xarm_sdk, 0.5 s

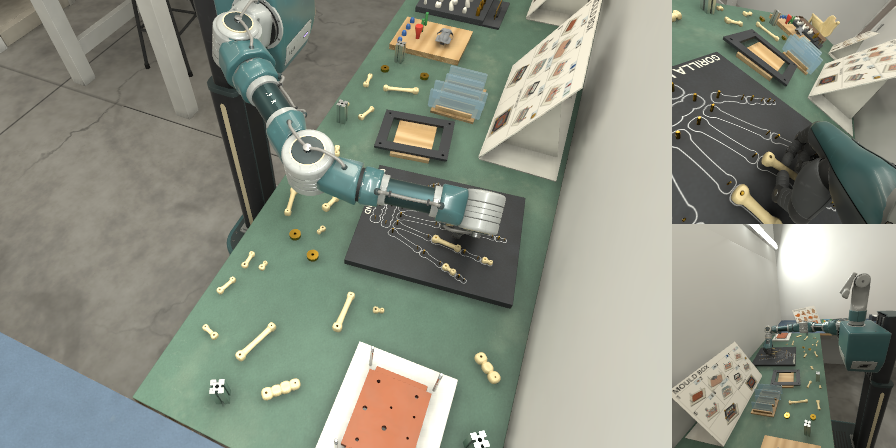R 615 -241 24, -4 1 -100, -11 99 1, 0, tips 18 35 106, 19 55 108, 7 44 68, -10 41 60, -22 41 55. Base. Camera 632 -919 877, -25 54 -80, 91 41 -1
arm.set_servo_cartesian([615.0, -240.6, 23.6, 179.3, -2.3, -173.8])
arm.set_gripper_position(0)
arm.move_thumb(17.5, 34.8, 106.0)
arm.move_index(18.7, 55.1, 108.0)
arm.move_middle(6.7, 43.9, 67.8)
arm.move_ring(-9.7, 41.2, 60.4)
arm.move_little(-21.5, 40.6, 54.9)
base.move(0.0, 0.0, 0.0)

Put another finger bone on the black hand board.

arm.set_servo_cartesian([615.0, -240.6, 16.3, 179.3, 0.0, -173.8])
arm.move_thumb(17.7, 37.1, 105.5)
arm.move_index(18.7, 53.0, 106.9)
arm.move_middle(6.6, 44.0, 68.0)
arm.move_ring(-9.8, 41.3, 60.4)
arm.move_little(-21.2, 40.6, 55.0)
base.move(0.0, 0.1, 0.0)
